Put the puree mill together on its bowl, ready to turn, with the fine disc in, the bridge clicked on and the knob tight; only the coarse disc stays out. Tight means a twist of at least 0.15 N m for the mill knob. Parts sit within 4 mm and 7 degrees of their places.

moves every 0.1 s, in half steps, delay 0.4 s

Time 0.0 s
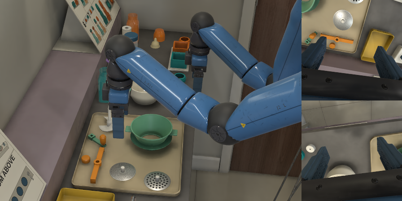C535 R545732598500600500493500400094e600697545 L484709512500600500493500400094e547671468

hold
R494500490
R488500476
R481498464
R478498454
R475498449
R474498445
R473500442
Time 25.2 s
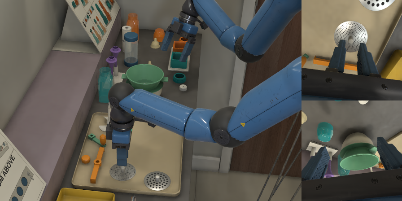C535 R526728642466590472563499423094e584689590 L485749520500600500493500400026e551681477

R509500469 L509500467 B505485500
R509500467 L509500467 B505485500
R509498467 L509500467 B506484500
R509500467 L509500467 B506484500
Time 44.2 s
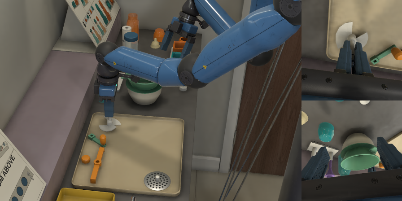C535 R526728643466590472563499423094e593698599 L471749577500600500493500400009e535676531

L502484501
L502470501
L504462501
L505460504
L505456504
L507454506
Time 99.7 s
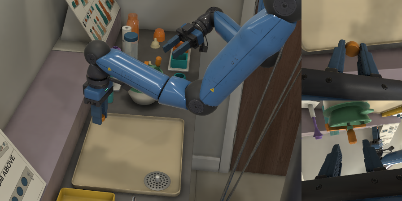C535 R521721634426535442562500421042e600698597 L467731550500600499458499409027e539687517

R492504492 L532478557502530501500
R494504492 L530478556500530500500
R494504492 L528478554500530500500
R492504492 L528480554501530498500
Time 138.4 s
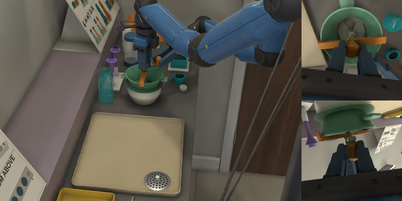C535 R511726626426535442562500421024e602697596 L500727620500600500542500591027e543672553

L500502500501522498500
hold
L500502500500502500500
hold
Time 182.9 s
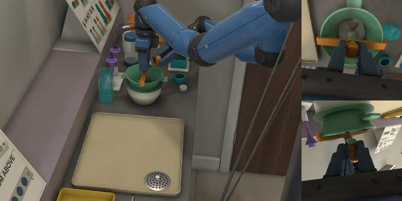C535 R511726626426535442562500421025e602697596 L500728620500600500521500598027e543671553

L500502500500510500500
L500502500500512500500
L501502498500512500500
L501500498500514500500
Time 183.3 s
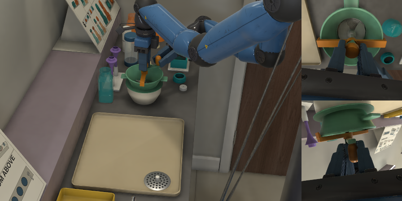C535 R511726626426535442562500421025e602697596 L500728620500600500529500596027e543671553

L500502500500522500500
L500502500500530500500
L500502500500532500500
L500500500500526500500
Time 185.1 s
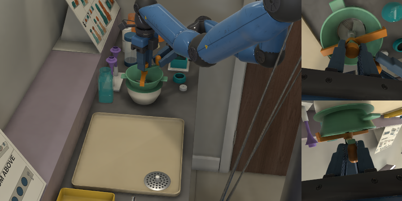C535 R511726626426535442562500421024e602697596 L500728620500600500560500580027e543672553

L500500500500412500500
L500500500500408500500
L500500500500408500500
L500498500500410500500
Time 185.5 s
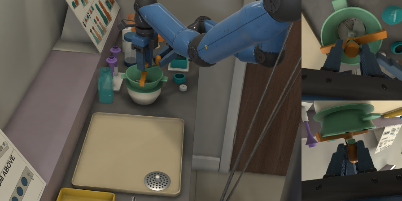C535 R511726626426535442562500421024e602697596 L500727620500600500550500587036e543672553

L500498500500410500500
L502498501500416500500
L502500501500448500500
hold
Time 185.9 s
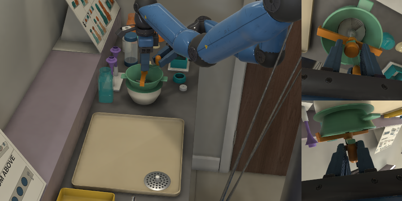C535 R511726626426535442562500421024e602697596 L500727620500600500483500599036e543672553

hold
hold
L500498500500500500491
hold
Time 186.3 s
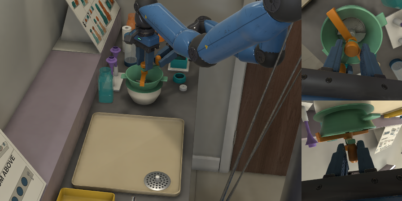C535 R511726626426535442562500421024e602697596 L500727620500600501432500573036e543672552

hold
hold
L500500500500500500491
hold
hold
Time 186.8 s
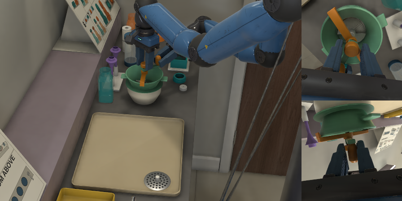C535 R511726626426535442562500421024e602697596 L500727620500600501432500573035e543672553

hold
L501500498500500500491
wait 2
L500500500
hold
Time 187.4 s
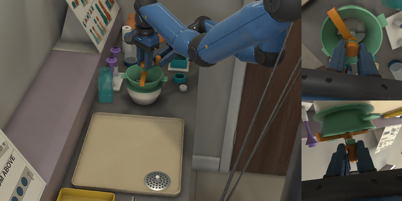C535 R511726626426535442562500421024e602697596 L500727620500600500432500573026e543672553

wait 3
L500500500500504500500
L500500500500508500500
L501500498500510500500
L501500498500512500500
L501500498500512500500
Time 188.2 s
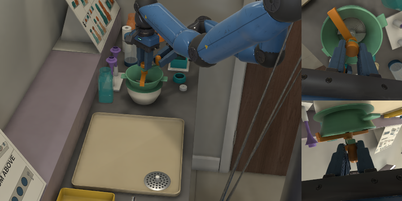C535 R511726626426535442562500421024e602697596 L500727620500600501432500573026e543672552

L499500498500512500500
hold
L500500500498506499500
hold
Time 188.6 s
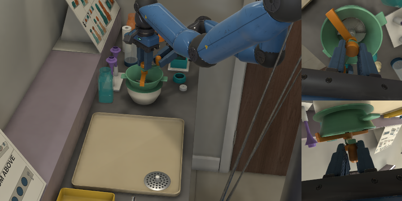C535 R511726626426535442562500421025e602697596 L500727620500600501437499577026e543672552

L501502498500504500500
L501502498500504500500
L499502498500506500500
L498502499500508500500
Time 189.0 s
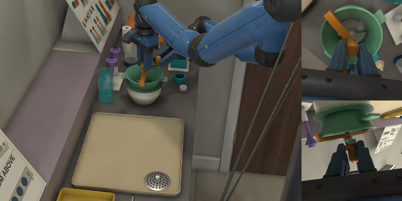C535 R511726626426535442562500421025e602697596 L500727620500600500442500581026e543671553

L500500500500510500500
L500500500500510500500
L501500498500510500500
L501500498500512500500
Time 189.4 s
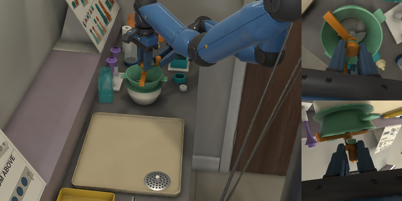C535 R511726626426535442562500421025e602697596 L500727620500600500444500583026e543671553

L501500498500512500500
L500500500500512500500
L500500500500512500500
L501500498500510500500
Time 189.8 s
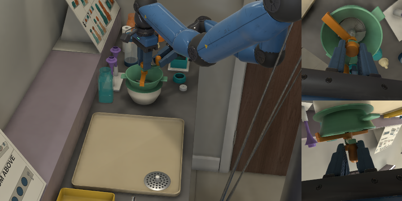C535 R511726626426535442562500421025e602697596 L500727620500600500450500587026e543671553

L501500498500510500500
L498500499500512500500
L498500499500512500500
L500500500500512500500
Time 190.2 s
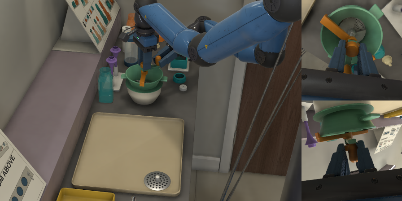C535 R511726626426535442562500421025e602697596 L500727620500600500457500590026e543671553

L500502500500510500500
L500502500500508500500
L500502500500506500500
L500502500500504500500
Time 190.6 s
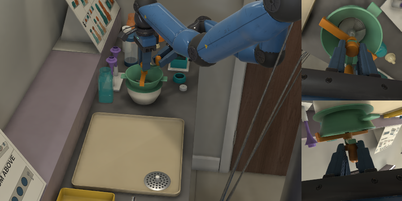C535 R511726626426535442562500421025e602697596 L500727620500600500465500593026e543671553

L500502500500504500500
L500500500500506500500
L500500500500506500500
L501500498500508500500
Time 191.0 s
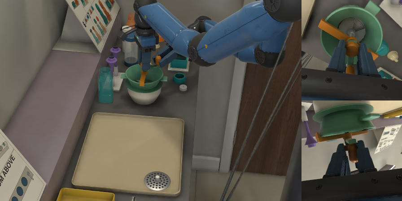C535 R511726626426535442562500421025e602697596 L500727620501600500470500595026e543671553

L501500498500510500500
L500500500500510500500
L500500500500512500500
L501500498500512500500
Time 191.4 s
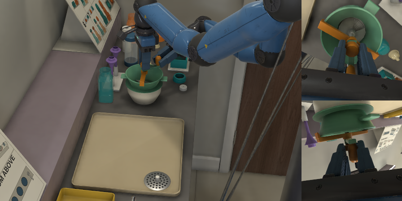C535 R511726626426535442562500421025e602697596 L500727620501600500473500596026e543671553

L501500498500512500500
L501502498500512500500
L501502498500512500500
L501502498500510500500
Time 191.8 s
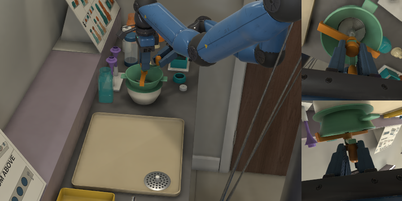C535 R511726626426535442562500421025e602697596 L500727620501600500480500598026e543671553

L501502498500510500500
L501502498500512500500
L501502498500512500500
L501500498500512500500
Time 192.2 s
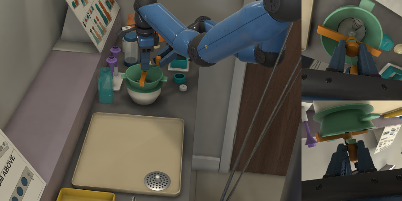C535 R511726626426535442562500421025e602697596 L500727620500600500488500599026e543671553

L501500498500512500500
L500500500500512500500
L500500500500512500500
L500500500500512500500
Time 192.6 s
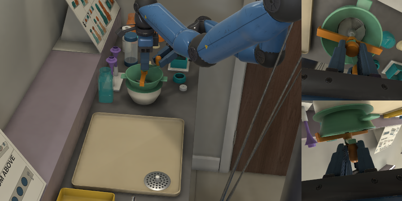C535 R511726626426535442562500422025e602697596 L500727620500600501496499600026e543672552

L500500500500510500500
L500500500500510500500
L500500500500512500500
L500500500500512500500
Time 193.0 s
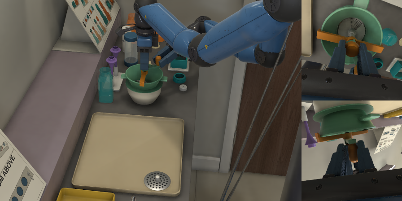C535 R511726626426535442562500422025e602697596 L500727620500600501504499600026e543672553

L500500500500512500500
L500500500500512500500
L500500500500512500500
L500500500500512500500
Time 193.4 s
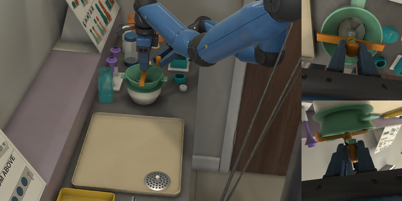C535 R511726626426535442562500422025e602697596 L500727620501600500511500599026e543671553

L500500500500512500500
L501500498500512500500
L501502498500512500500
L500502500500510500500
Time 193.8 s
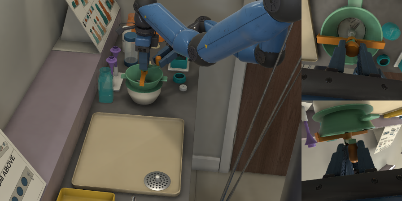C535 R511726626426535442562500422025e602697596 L500727620501600500520500598026e543671553

L500502500500510500500
L500502500500512500500
L500502500500512500500
L501502498500512500500
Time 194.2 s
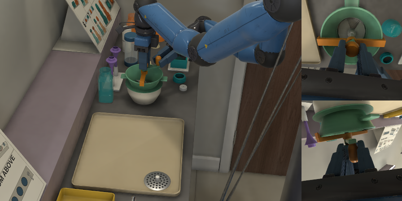C535 R511726626426535442562500422025e602697596 L500727620501600500527500596026e543671553

L501502498500512500500
L500502500500512500500
L500502500500512500500
L500502500500512500500
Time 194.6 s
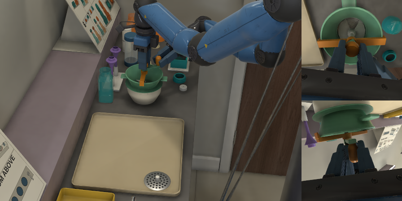C535 R511726626426535442562500422025e602697596 L500727620501600500535500594026e543671553

R500500500 L500500500500496500500
hold
hold
R500500500
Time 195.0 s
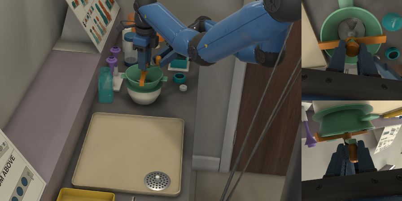C535 R511726625426535442562500422025e602697596 L500727620501600500542500591026e543671553

hold
R500500500500500500531 L499500502500500500524
hold
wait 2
L500500500
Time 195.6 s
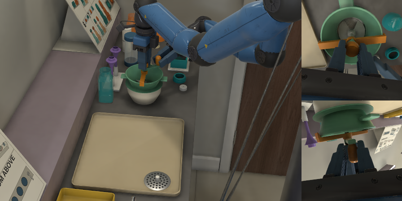C535 R511726626426535442562500421024e602697596 L500727620501600500540500591026e543671553

hold
hold
hold
R505496504 L500492500
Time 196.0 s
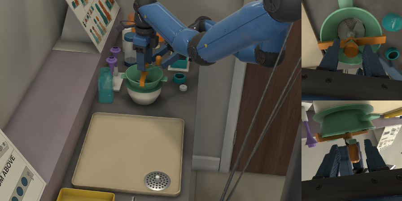C535 R511726626426535442562500421055e602697596 L500727620501600500540500591050e543671553

R517492513 L500478500
R529488521 L500466500
R535484524 L500456500
R532484526 L502454501
R528486525 L502460501
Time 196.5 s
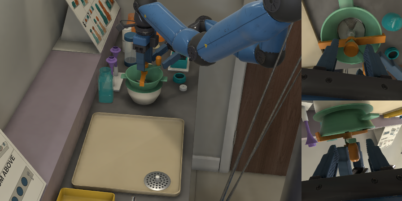C535 R512726626426535442562500421055e602697596 L500726620501600500540500591050e543671553

R520490518 L500472500
R508496508 L500486500
L500496500
hold
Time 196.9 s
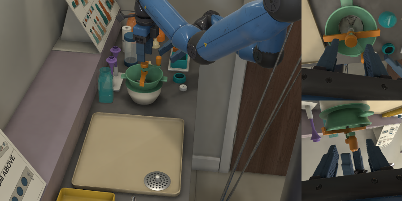C535 R519722632426535442562500421055e601697596 L500717620501600500540500591050e542670554

hold
R504500501501500498539 L500500494500494500540
R505500504504500495500 L497500489500486500540
R505500505506500493500 L494500484500482500540
R505500505506500493500 L495500482500480500540
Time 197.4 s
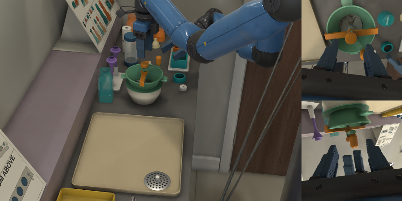C535 R521722634426535442562500421055e600697596 L500714621501600500540500591050e542670554

R505500505506500493500 L495502480500478500529
R507502506506500493500 L493500479500476500500
R507502506506500493500 L494500477500474500500
R507502506507500491500 L494502476500474500500
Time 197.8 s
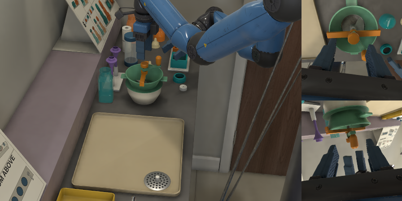C535 R522722634427538443562500421059e600697596 L499714618501600500532500595065e542671553

R507502506507500491500 L493504475500472500500
R509502507507500491500 L491504473499470502500
R508502508507500490500 L492504471499470502500
R510502509507500490500 L491504473500468500500
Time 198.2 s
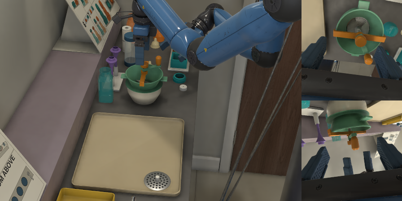C535 R523722636429544445562500421094e600698596 L498714614501600500514500599094e542673550

R510502509507500490500 L490506470498468499500
R510502509509500490500 L490504470500468500500
R510502509509500490500 L492504469500466500500
R510502509507500490500 L493506467500466500500
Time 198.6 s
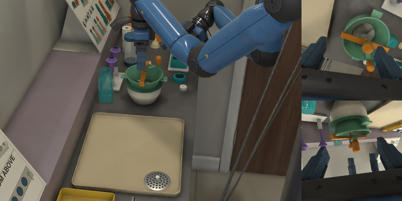C535 R525723637433552447562500421094e600698597 L496715608500600500491499600094e543677546

R510502507507500490500 L491506466500468500500
R510502507510500488500 L491506466498468499500
R510502509510500488500 L491506466500466500500
R510502509509500490500 L493508467500466500500
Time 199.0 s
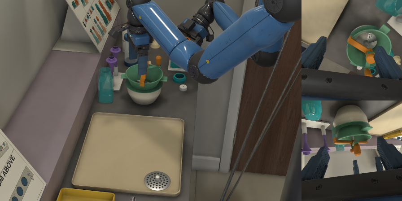C535 R527723640437561451561500421094e599698597 L494716601500600500466500594094e543679541

R510502509507500490500 L493510465500468500500
R510502509507500490500 L493510465500470500500
R510502509508500492500 L493510467500470500500
R510502507508500492500 L492510469500470500500
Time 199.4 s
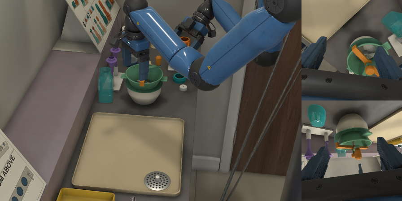C535 R529724641443569455561500421094e599698598 L492718594500600500443500582094e543682537

R510502507507500490500 L492510471498470499500
R508500508507500491500 L492510471498472499500
R506500508507500491500 L494510471500474500500
R509502507507500491500 L493510473500476500500
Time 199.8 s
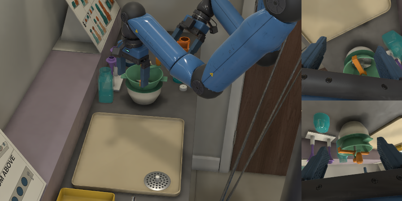C535 R531724644448575460561500421094e599698599 L490720586500600500425500566094e544685532

R507500506506500493500 L493508475500478500500
R507500506504500495500 L492506477500480500500
R507500506504502495500 L493506479500482500500
R505502504504502495500 L495506482500484500500
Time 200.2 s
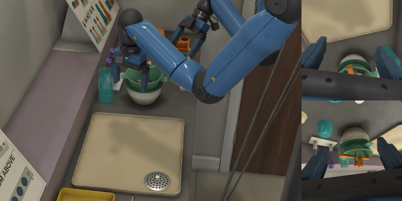C535 R533725645454581464561500421094e599698599 L488722579500600500412500548094e545687528

R502500501503500497500
R502500501
hold
hold
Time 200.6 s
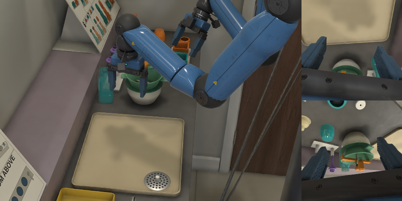C535 R535725647457584467561500421094e599698600 L487724574500600500406500533094e546688525

hold
hold
hold
hold
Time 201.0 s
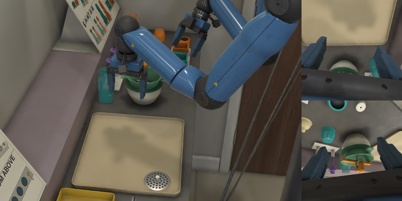C535 R535725647459585468561500421094e599698599 L486724573500600500404500529094e546688524

R500498500
hold
hold
hold
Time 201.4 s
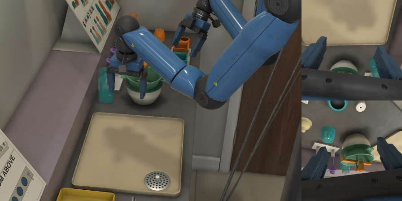C535 R535725647458585468561500421094e599698599 L486724573500600500404500530094e546688524

hold
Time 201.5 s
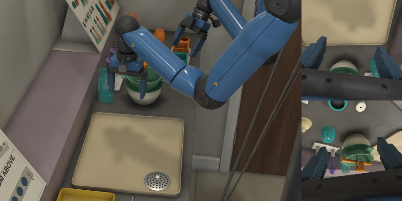C535 R535725647458585468561500421094e599698599 L486724573500600500404500530094e546688524

hold
R500500500
done
